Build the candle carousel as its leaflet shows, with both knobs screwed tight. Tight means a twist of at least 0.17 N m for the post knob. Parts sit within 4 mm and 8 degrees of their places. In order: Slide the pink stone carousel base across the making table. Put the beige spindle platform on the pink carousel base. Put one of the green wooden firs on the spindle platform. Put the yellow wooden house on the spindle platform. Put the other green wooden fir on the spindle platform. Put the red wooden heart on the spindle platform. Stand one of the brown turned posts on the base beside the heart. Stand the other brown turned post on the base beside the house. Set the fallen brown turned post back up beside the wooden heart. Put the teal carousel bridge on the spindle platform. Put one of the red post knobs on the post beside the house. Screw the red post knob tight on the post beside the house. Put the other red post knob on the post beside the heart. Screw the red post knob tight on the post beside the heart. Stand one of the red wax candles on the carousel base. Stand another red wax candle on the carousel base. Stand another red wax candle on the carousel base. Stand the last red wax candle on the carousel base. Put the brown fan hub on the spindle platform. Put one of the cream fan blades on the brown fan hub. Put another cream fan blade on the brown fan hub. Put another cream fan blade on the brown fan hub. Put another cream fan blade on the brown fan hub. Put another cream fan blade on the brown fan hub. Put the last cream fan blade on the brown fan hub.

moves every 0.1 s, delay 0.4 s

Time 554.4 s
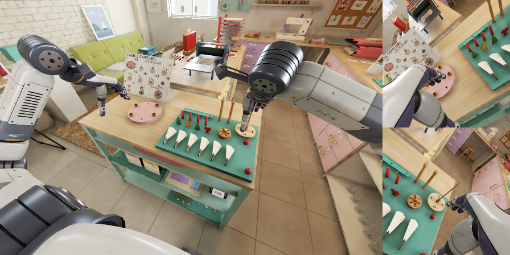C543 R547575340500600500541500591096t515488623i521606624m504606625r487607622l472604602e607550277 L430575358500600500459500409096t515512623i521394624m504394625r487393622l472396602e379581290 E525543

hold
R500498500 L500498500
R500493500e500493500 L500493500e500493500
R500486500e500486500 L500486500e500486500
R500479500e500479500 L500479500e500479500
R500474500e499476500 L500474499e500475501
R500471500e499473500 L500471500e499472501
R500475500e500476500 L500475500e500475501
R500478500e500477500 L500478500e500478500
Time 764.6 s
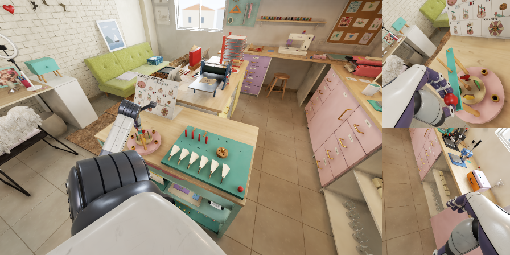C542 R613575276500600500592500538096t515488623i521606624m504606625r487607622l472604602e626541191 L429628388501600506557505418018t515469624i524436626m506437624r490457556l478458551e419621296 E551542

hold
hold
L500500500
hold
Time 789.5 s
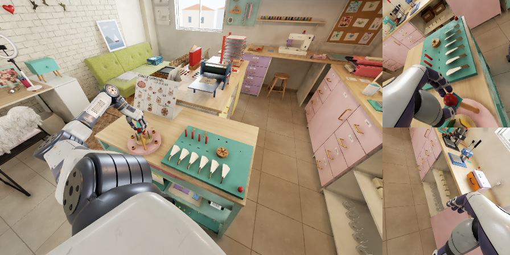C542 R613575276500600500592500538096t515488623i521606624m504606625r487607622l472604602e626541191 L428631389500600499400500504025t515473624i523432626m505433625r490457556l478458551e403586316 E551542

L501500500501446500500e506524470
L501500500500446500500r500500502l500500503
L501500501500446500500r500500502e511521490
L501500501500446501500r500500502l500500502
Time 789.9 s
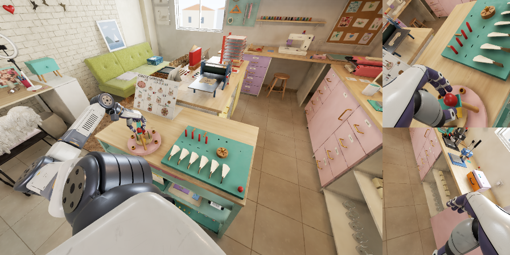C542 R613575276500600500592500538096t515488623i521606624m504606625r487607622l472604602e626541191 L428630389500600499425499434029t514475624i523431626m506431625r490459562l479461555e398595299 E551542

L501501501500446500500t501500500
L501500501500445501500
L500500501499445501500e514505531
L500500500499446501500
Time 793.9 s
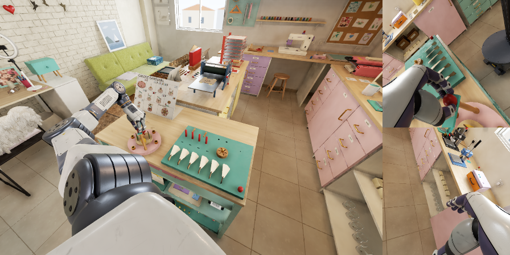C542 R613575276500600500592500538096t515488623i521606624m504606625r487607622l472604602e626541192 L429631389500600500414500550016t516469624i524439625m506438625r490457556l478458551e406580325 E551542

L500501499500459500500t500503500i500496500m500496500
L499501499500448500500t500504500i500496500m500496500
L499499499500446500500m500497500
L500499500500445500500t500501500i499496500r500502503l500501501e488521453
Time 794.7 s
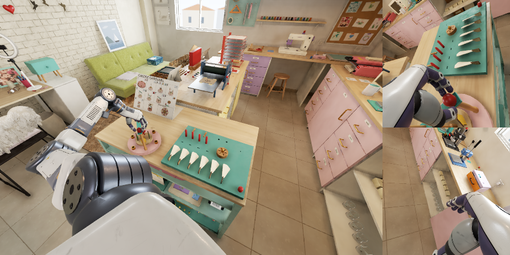C542 R613575276500600500592500538096t515488623i521606624m504606625r487607622l472604602e626541192 L428631389500600499403499476027t516475624i525433626m506432625r490458556l478458551e400590309 E551542

L501500500501445500500
L501500500500446500500l501501502e510517495
L501500501500446500500r500500501l500500501
L501500501500445501500
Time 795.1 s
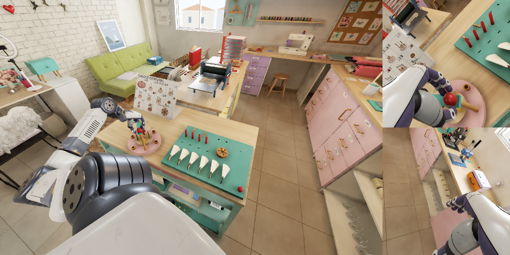C542 R613575276500600500592500538096t515488623i521606624m504606625r487607622l472604602e626541192 L428631389500600499446499416029t515475624i524431626m506431625r490459562l478460556e399599293 E551542

L501500501500446501500l500499501e515509527
L501500501499445501500
L500501501499449501500e518502539
L500500501499467501500
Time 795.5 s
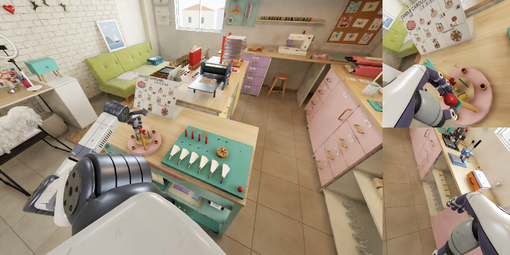C542 R613575276500600500592500538096t515488623i521606624m504606625r487607622l472604602e626541192 L428631389501600500518500402029t515475624i524431626m506431625r490459565l479462558e403606290 E551542

L499500500499486501500
hold
hold
L500500499499500500500
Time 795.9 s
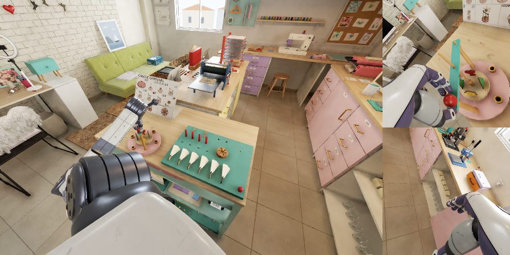C542 R613575276500600500592500538096t515488623i521606624m504606625r487607622l472604602e626541191 L429631389501600501578500437029t515475624i524431626m506431625r490459566l479461559e410609302 E551542

hold
hold
L501500501500501500500t500495500i500506500m500505500
L501500501500502500500
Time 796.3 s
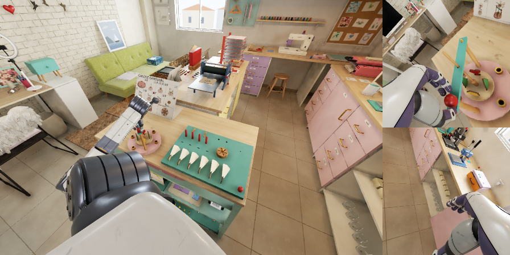C542 R613575276500600500592500538096t515488623i521606624m504606625r487607622l472604602e626541192 L428631389500600500581500442029t515475624i524431626m506431625r490459566l479461559e411609305 E551542

L501500500500506500500i500506500m500505500
L500500500500513500500t500499500i500502500m500501500
L500500500500528500500t501486496i499508497m500506497r500500499l500500499
L499501499500543500500t503472489i498514494m499512494r500500497l500500497e480492469
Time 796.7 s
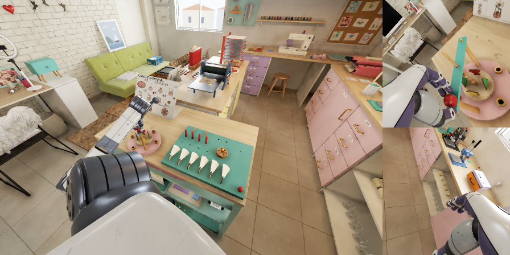C542 R613575276500600500592500538096t515488623i521606624m504606625r487607622l472604602e626541191 L429631389500600500581500442023t515472624i524435626m506434625r490459566l479461559e411609305 E551542

L499500499500551499500t503469487i498516494m499514494l501500497
L499499499500552499500t503471488i498515495r500500497
L500499500501554499500t503471488i497516494m500514494r500500497l501499498
L500500500501554499500t503472488l500500498
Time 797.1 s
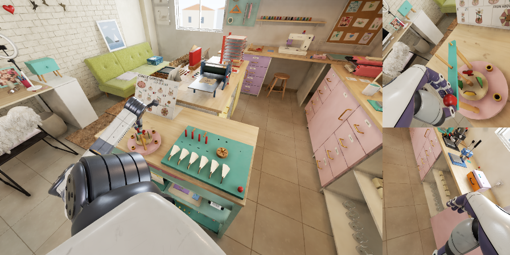C542 R613575276500600500592500538096t515488623i521606624m504606625r487607622l472604602e625541191 L429631389500600499562499422018t515470624i524438625m506437625r490459565l479461559e409609301 E551542

L500500500501553499500t502475490i496514495m500512495r500500497l500500498
L500500500501552499500t502478492i497513496m500511496l500500498
L500499501500553499500t501479493i498512496m500510496r500499497l500499498
L499499501500554499500t501481493i498512496m500509496l500499498
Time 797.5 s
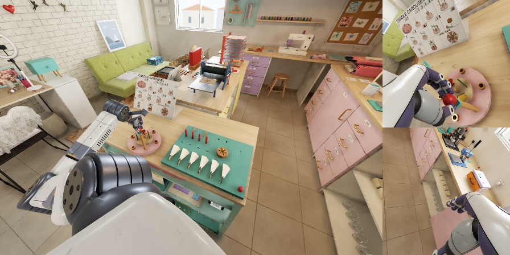C542 R613575276500600500592500538096t515488623i521606624m504606625r487607622l472604602e626541191 L429631389500600499494499400016t516468624i525438625m505437625r490459561l479460555e401603290 E551542

L500500502500554499500t501483494i498511496m500508497
L501500501500553499500t501484495i498510497r499499498l500499499
L501499501500553500500t501483494
L500500500500553500500t501480494i497511497m501509497r500499499l500499499
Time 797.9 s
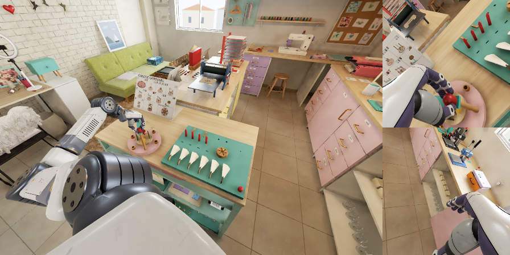C542 R613575276500600500592500538096t515488623i521606624m504606625r487607622l472604602e626541192 L429631389499600499429499430016t515469624i525438626m505437625r490459558l479460552e397596294 E551542

L500500500500554500500t501480493i497511496r500499499
L500500500500550500500e516469542
L500499500499533500500
L500499500499514501500t501481494m499508497
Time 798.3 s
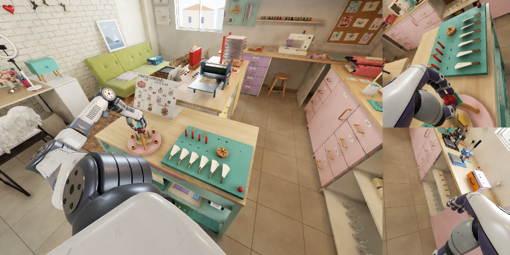C542 R613575276500600500592500538096t515488623i521606624m504606625r487607622l472604602e626541192 L429631389500600500400500496017t515469624i525438626m505437625r490458556l478459551e400589309 E551542

hold
hold
hold
L500500500
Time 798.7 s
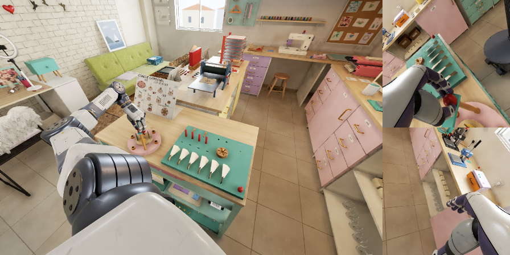C542 R613575276500600500592500538096t515488623i521606624m504606625r487607622l472604602e625541191 L429631389501600499413501550017t515469624i524438625m506437625r490457556l478458550e405579325 E551542

Lt501486496i499508498m501506498
L500500500500498500500t500495499i500503499m500502499
L500500500500493500500t500501500i500499500m500499500
L500500500500476500500t500503500i499497500m499497500
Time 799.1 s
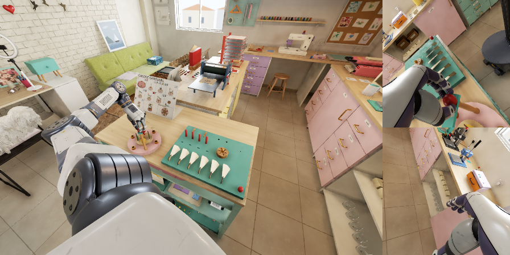C542 R613575276500600500592500538096t515488623i521606624m504606625r487607622l472604602e626541191 L429631389500600500414500550017t515469624i524438625m505437625r490457556l478458550e406579326 E551542

L500500499500458500500t500505500i499495500m500495500
L499501499500448500500
L499500499500446500500t500502500i500496500m500498500r500501502l500501502e485525452
L499499499500445500500r500501503l500501503
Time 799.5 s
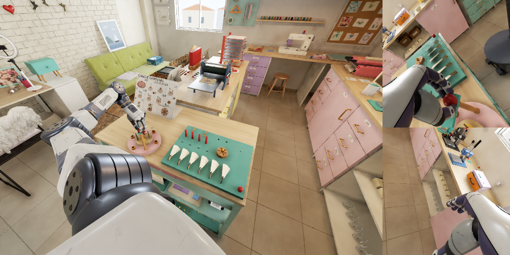C542 R613575276500600500592500538096t515488623i521606624m504606625r487607622l472604602e626541191 L429631389500600500410500544020t515471624i524437626m506436625r490457556l478458550e406579325 E551542

L500499500501446500500i500499500m501500500r500502507l501502506
L500500500501446500500r500500505l500500504e500527460
L500500500500446500500r500500503l500500502
L501500500500446500500r500500502l500500502e506521475
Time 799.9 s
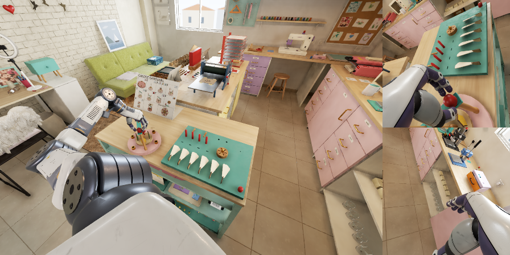C542 R613575276500600500592500538096t515488623i521606624m504606625r487607622l472604602e626541192 L429631389500600499403499475029t515475624i524432626m505431625r490458557l478459552e400590310 E551542

L501500500500446501500r500500502
L501500501501446500500r500500502
L501500501500446500500r500500502l501500501
L501501500500446500500
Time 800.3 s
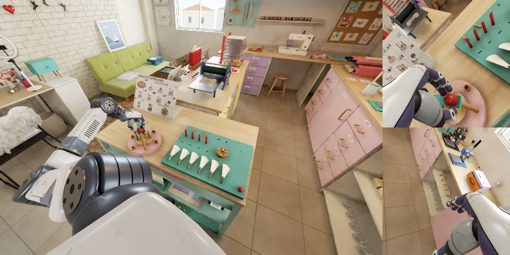C542 R613575276500600500592500538096t515488623i521606624m504606625r487607622l472604602e626541191 L428631389500600499446499416029t515475624i524431626m506431625r490459562l478460556e399599293 E551542

L501501500499445501500r500501501l500500501e516510528
L501501501499445501500l500501501
L500500501499449501500e518503539
L500500500499466501500
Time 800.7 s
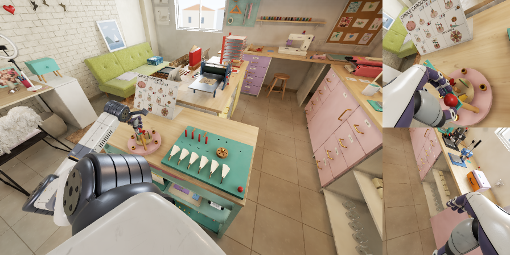C542 R613576276500600500592500538096t515488623i521606624m504606625r487607622l472604602e626541192 L429631389501600500518499402029t515475624i524431626m506431625r490459565l479460558e403605290 E551542

hold
hold
hold
hold
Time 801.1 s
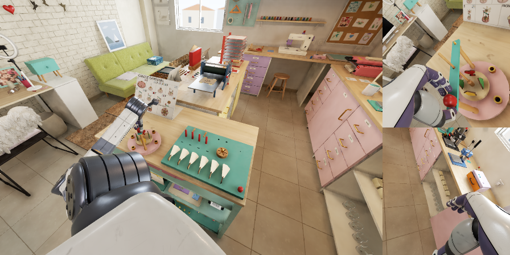C542 R613575276500600500592500538096t515488623i521606624m504606625r487607622l472604602e626541191 L429631389501600501578500438029t515475624i524431626m506431625r490460566l478461559e410609302 E551542

Lt500495500i500506500m500505500
L500501500500502500500
L499501500500507500500i500506500m500505500
L499501500500513500500t500501500i500502500m500501500
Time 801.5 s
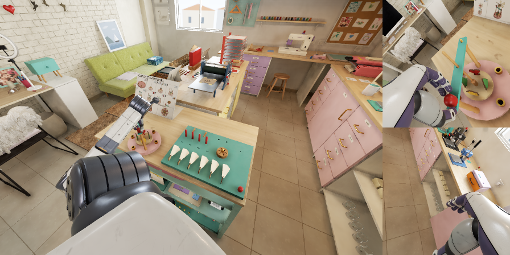C542 R613575276500600500592500538096t515488623i521606624m504606625r487607622l472604602e626541192 L429631389500600500582500442029t515475624i524431626m506431625r490460566l478461559e411609305 E551542

L500501500500528500500t501486496i499507498m500506498r500500499l500500499
L500501500500542500500t503472490i498513495m499512495r500500497l501500497e481491470
L500500499500551500500t504465485i498517493m499515493
L499499499500553499500t503469487r500500497l501499497
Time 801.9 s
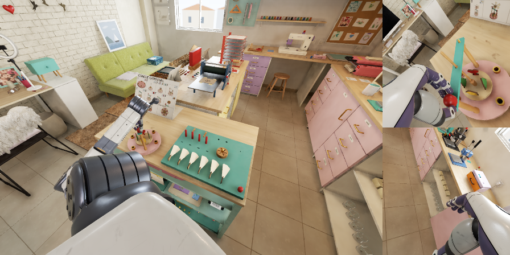C542 R613575276500600500592500538096t515488623i521606624m504606625r487607622l472604602e625541191 L429631389500600500578500437021t515472624i524437626m506436625r490460566l478461559e410609304 E551542

L499499500500554499500r500500497
L500499501501553499500t502472489i497515495r500500497l500499498
L500499501501553499500t502475491i497513496m500513495r500500497l500500498
L500500501501553499500t501478492i497511496m500511496r500500497l500500498e494487511
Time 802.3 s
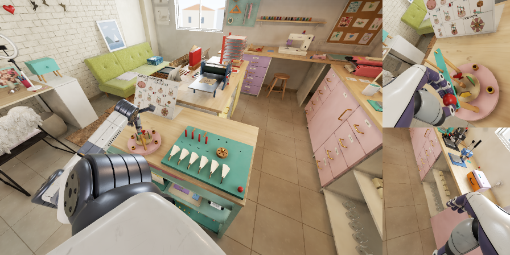C542 R613576276500600500592500538096t515488623i521606624m504606625r487607622l472604602e626541191 L429631389500600499531499405016t516469624i524438625m506437625r490460563l479461557e404606295 E551542

L499500501501553499500t501481494i497510497m500509497l500499498e505499523
L500500500500553499500t501484495i497508497m500508497r500499498l500499498
L500500500500554499500t500486496i498507498m500507497
L501500500500553499500t500487496l500499499
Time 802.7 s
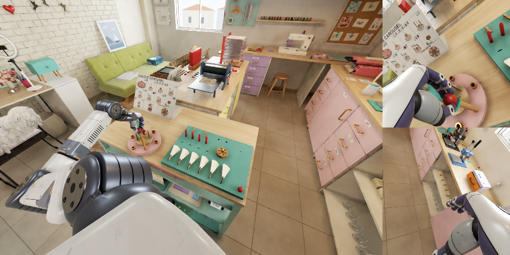C542 R613576276500600500592500538096t515488623i521606624m504606625r487607622l472604602e626541192 L428631389499600499459498409016t516469624i525439625m506437625r490460559l479460554e398599290 E551542

L501500500500553499500t500486496r499499499
L500500500500553500500t501484495i498509497m499508497e509469547
L500500501500553500500t501482495r500499499
L500500500500550500500t501482494i498510497m500509497r500498499
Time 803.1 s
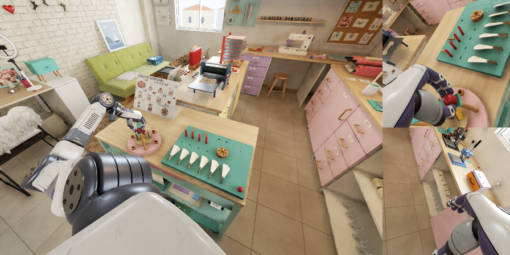C542 R613575276500600500592500538096t515488623i521606624m504606625r487607622l472604602e626541191 L428631389500600500408499460017t515470624i524438626m506437625r490459557l478459552e400596301 E551542

L500499500500533500500t501481494
L500499500499513501500
Lt500482494
L499500499500500500500t500483495
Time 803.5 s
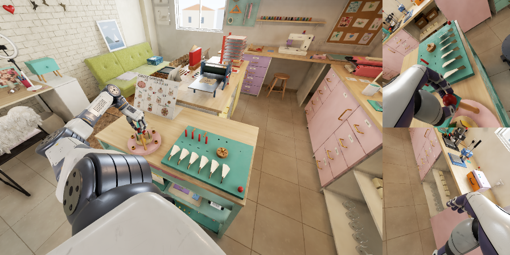C542 R613575276500600500592500538096t515488623i521606624m504606625r487607622l472604602e626541192 L429631389500600500405500532017t515469624i523438626m506437625r490458556l478458551e403585318 E551542

Lt500484495i499509497m500508497
L500500500
Lt500485495i499508497
L500500500500499500500t500492498i499504499m500504499
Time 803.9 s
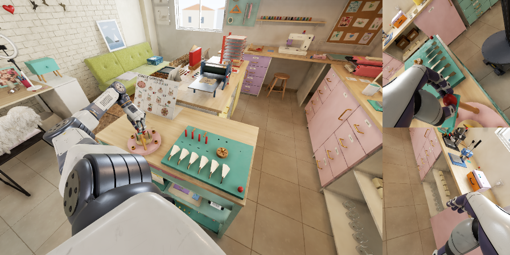C542 R613575276500600500592500538096t515488623i521606624m504606625r487607622l472604602e626541191 L429631389500600499413500550017t515469624i524438626m506437625r490457556l478458551e406580325 E551542

L500500500500497500500t500499500i499500500m499500500
L500500500500485500500t500502500i499498500m500498500
L500500500500464500500t500504500i500496500m500496500e487518473
L500500500500448500500t500505500i500493500m500495500r500501502l500501501
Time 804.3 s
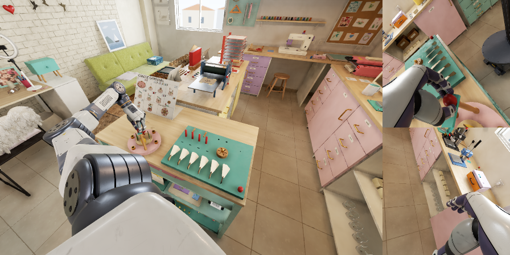C542 R613575276500600500592500538096t515488623i521606624m504606625r487607622l472604602e626541191 L428631389500600500413500550017t515470624i524438625m507437625r490457556l478458551e406580325 E551542

L499499499500442500500r500503503l500500503
L499499499500442500500t500501500i500497500r500501505l500501503e486524450
L500500500500440500500r500501503l501502506
L501500500501442500500i500501500r500500502
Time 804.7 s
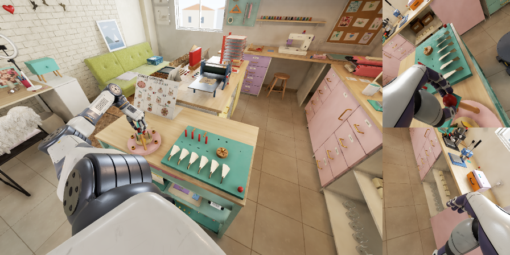C542 R613575276500600500592500538096t515488623i521606624m504606625r487607622l472604602e625541191 L428631389500600499402500519024t515473624i524435626m506434626r490457556l478458551e404584320 E551542

L501500500501443500500r500500502e503525464
L501499500501443501500r500500502l500500502e516536475
L501500500501442501500r500500502e523539487
L501499501501451500500r500500502
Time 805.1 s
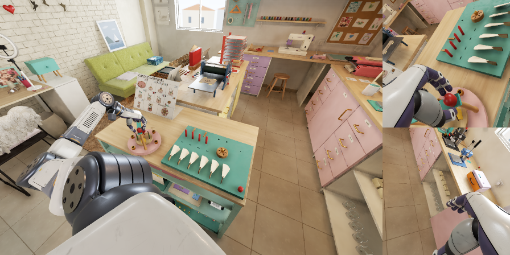C542 R613575276500600500592500538096t515488623i521606624m504606625r487607622l472604602e626541192 L428631389500600498418499442030t515475624i524430626m506431626r490459561l478460556e399593301 E551542

L501499501501472500500r500500502
Lr500500502
hold
hold
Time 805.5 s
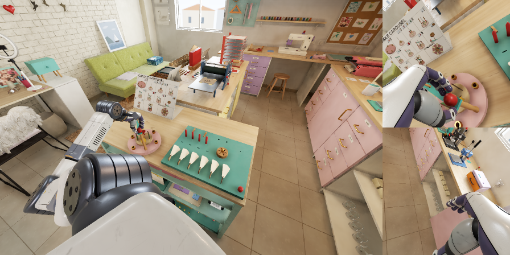C542 R613575276500600500592500538096t515488623i521606624m504606625r487607622l472604602e626541192 L428631389500600499483499401029t515475624i524431626m506431626r490459563l478461559e403606290 E551542

L500501500499501500500t500495500i500506500m500506500
L501502500499503500500
L501502500500507500500t500495500i500506500m500506500
L500501500500513500500t500499499i500502499m500501499
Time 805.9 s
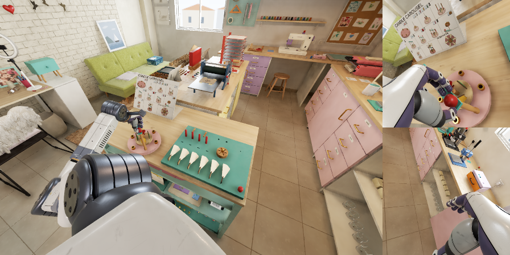C542 R613575276500600500592500538096t515488623i521606624m504606625r487607622l472604602e626541192 L429630389500600500498500400029t515475624i524431626m506431626r490459565l478461559e405609290 E551542

L499501500500528500500t501487496i499507497m500506497r500500499l501500499
L499501500500544500500t503475491i498512496m500511495r500500497l501500497
L499500501500553500500t504466486i497517494m499516493
L500500501500555499500t504466484i497518493m499517492r500500497l501500497
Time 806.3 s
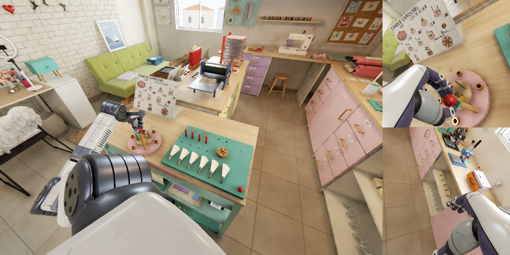C542 R613575276500600500592500538096t515488623i521606624m504606625r487607622l472604602e625541191 L429631389500600500492500400020t515472625i524437626m506436626r490459565l478461559e405608290 E551542

L500500501500555499500t503467485i497519493r500500497
L500500500500556499500t502469487i497518494m500516493l500500498
L501500500500556499500t502472489i497516494m500514494r500500497l500500498
L501501501500556500500t501476491i498514495m500512495l500500498
